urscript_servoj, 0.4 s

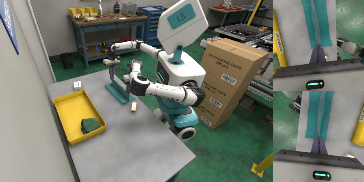R joints 82 69 -75 104 -84 91 -81, 447 -327 911, 4 18 -98, 90 42 12, 3. L joints 104 -3 -96 102 -89 77 40, 345 -115 910, 18 -11 -98, -90 -42 -12, 3. Torso joints 308. Base. Camera 511 767 1636, -20 -76 -62, -98 21 6
servoj([1.4365, 1.2050, -1.3009, 1.8087, -1.4607, 1.5827, -1.4053]) # right
rq_move(250) # right
servoj([1.8237, -0.0504, -1.6718, 1.7877, -1.5511, 1.3507, 0.6963]) # left
rq_move(250) # left
set_torso([0.308])
set_base([0.000, 0.000, 0.0000])

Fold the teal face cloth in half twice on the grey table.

servoj([1.4360, 1.2046, -1.3008, 1.8116, -1.4656, 1.5774, -1.4022]) # right
rq_move(255) # right
servoj([1.8234, -0.0512, -1.6741, 1.7855, -1.5540, 1.3503, 0.6942]) # left
rq_move(255) # left
set_base([0.000, 0.000, -0.0003])
